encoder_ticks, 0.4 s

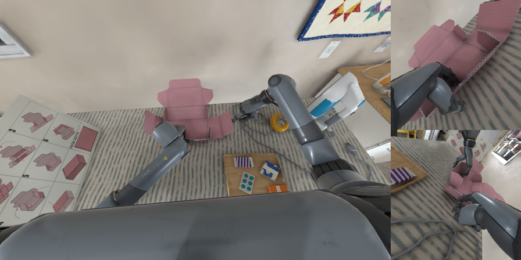R joints 15 39 -8 93 76 -91 -73, 512 -288 961, 1 -2 -100, 1 100 -2, 0, tips 35 77 95, 30 118 118, 6 40 65, -13 38 59. L joints 2 19 -47 115 -4 -79 41, 429 40 929, -13 1 -99, -97 19 13, 48, tips 17 -15 123, 26 -79 125, 6 -79 125, -15 -79 121. Torso joints 813. Base. Head -5 59. Camera 115 -7 1552, 51 -4 -86, -8 -100 0
2223,2490,1955,3102,2911,1011,1221,0,35,77,95,30,118,118,6,40,65,-13,38,59,2065,2268,1514,3358,2003,1154,2515,48,17,-15,123,26,-79,125,6,-79,125,-15,-79,121,813,0,0,2048,1997,2721

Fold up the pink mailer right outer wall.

2224,2488,1951,3103,2907,1013,1226,0,36,77,95,31,125,113,6,40,65,-13,38,59,2067,2267,1512,3341,2019,1145,2509,45,17,-16,123,25,-72,124,6,-81,125,-16,-79,121,812,0,0,2049,1998,2720
